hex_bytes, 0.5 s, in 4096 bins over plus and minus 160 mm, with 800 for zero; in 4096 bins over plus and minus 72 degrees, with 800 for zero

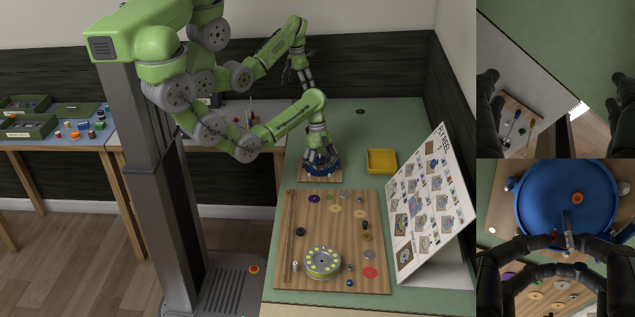R 187 1001 1296, 7 98 -20, 93 1 36, 5, tips 19 -12 131, 18 9 131, -18 5 130, -18 -6 129. L 146 863 1670, 0 100 0, 54 0 -84, 126, tips 18 74 147, 18 -74 147, -18 -74 147, -18 74 147. Base. Camera 1041, -7 58 81, 99 12 0

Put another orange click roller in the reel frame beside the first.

8037FD813800800800FFF800800800800800800800800800800800800800800800800800800000800800800800800800800800800800800800800800800
